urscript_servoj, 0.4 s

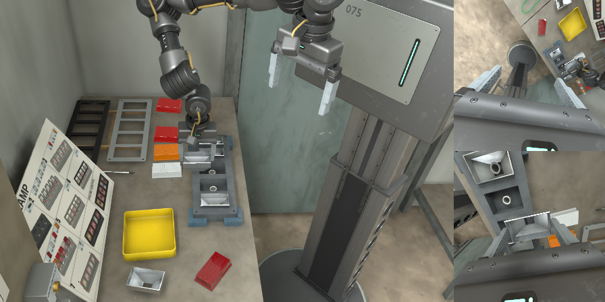R joints 54 65 -106 123 -53 -38 88, 261 -382 114, 0 -1 -100, 77 -64 0, 83. L joints 137 -4 -97 118 -55 36 -139, 314 -39 541, 0 0 -100, 0 -100 0, 110. Torso joints 945. Base. Camera 890 315 967, -55 -51 -66, -71 70 6
servoj([0.9504, 1.1315, -1.8570, 2.1541, -0.9304, -0.6616, 1.5360]) # right
rq_move(62) # right
servoj([2.3982, -0.0755, -1.6952, 2.0621, -0.9564, 0.6220, -2.4262]) # left
rq_move(0) # left
set_torso([0.945])
set_base([0.000, 0.000, 0.0000])

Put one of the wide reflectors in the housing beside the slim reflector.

servoj([0.8696, 1.1413, -1.8912, 2.2389, -0.8739, -0.7799, 1.5573]) # right
rq_move(75) # right
servoj([2.3976, -0.0761, -1.6956, 2.0626, -0.9563, 0.6203, -2.4256]) # left
set_base([0.000, 0.000, 0.0003])
